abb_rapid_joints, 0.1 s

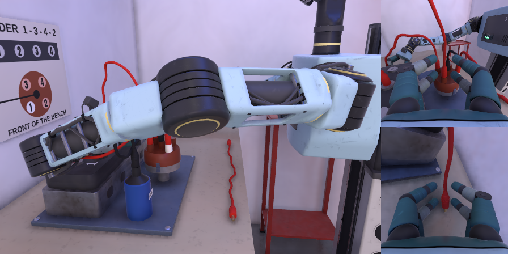R joints 56 28 -51 65 -101 44 -161, 706 -109 38, 58 59 -57, 80 -27 54, 25, tips 19 -21 131, 19 20 131, -19 20 131, -19 -20 131. L joints 101 40 -133 57 -157 -102 -24, 504 180 191, -34 -94 -1, -94 34 0, 26, tips 19 21 131, 19 -21 131, -19 -21 131, -19 21 131. Torso joints 610. Base. Camera 201 746 366, 26 -93 -28, -96 -26 -2
T_ROB_R: MoveAbsJ [56.4,28.1,-50.6,64.8,-100.9,44.0,-161.2], vmax, fine, tool0;
T_ROB_R: g_MoveTo 24.9;
T_ROB_R: Set_thumb [18.5,-20.7,131.0];
T_ROB_R: Set_index [18.6,20.4,130.8];
T_ROB_R: Set_middle [-18.6,20.5,130.9];
T_ROB_R: Set_ring [-18.6,-20.4,131.1];
T_ROB_L: MoveAbsJ [101.3,40.2,-133.1,56.8,-156.9,-101.7,-24.2], vmax, fine, tool0;
T_ROB_L: g_MoveTo 25.5;
T_ROB_L: Set_thumb [18.8,20.9,131.1];
T_ROB_L: Set_index [18.6,-20.8,131.3];
T_ROB_L: Set_middle [-18.6,-20.5,131.1];
T_ROB_L: Set_ring [-18.6,20.6,131.0];
Set_torso [610.4];
Set_base [0.0,0.0,0.0];

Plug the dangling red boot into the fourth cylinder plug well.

T_ROB_R: MoveAbsJ [56.6,27.4,-50.8,64.0,-101.1,43.7,-161.4], vmax, fine, tool0;
T_ROB_R: g_MoveTo 25.4;
T_ROB_R: Set_thumb [18.5,-20.7,131.2];
T_ROB_R: Set_index [18.6,20.8,130.9];
T_ROB_R: Set_middle [-18.6,20.9,131.0];
T_ROB_R: Set_ring [-18.6,-20.8,131.2];
T_ROB_L: MoveAbsJ [101.1,40.1,-133.0,56.5,-156.8,-102.0,-24.2], vmax, fine, tool0;
T_ROB_L: Set_thumb [18.8,21.1,131.2];
T_ROB_L: Set_index [18.6,-20.7,131.4];
T_ROB_L: Set_middle [-18.6,-20.4,131.4];
T_ROB_L: Set_ring [-18.6,20.5,131.2];
Set_base [0.0,0.2,0.0];
